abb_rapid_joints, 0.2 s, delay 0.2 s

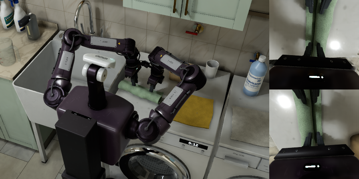R joints 121 22 -121 92 -62 30 74, 522 -76 54, 1 14 -99, 100 -5 0, 18. L joints 120 16 -121 88 -61 32 71, 525 33 54, -1 -13 -99, -100 5 0, 18. Torso joints 616. Base. Camera -738 -508 1361, 65 28 -70, 41 -91 1
T_ROB_R: MoveAbsJ [120.6,22.3,-120.9,92.1,-62.1,29.8,74.0], vmax, fine, tool0;
T_ROB_R: g_MoveTo 17.6;
T_ROB_L: MoveAbsJ [119.8,15.5,-120.5,87.6,-60.9,32.1,71.3], vmax, fine, tool0;
T_ROB_L: g_MoveTo 17.9;
Set_torso [616.0];
Set_base [0.0,0.0,0.0];

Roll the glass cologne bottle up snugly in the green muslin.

T_ROB_R: MoveAbsJ [120.3,22.1,-121.1,91.5,-62.0,29.7,73.6], vmax, fine, tool0;
T_ROB_L: MoveAbsJ [119.6,15.3,-120.8,86.8,-60.8,32.2,70.8], vmax, fine, tool0;
Set_base [-0.2,0.2,0.0];
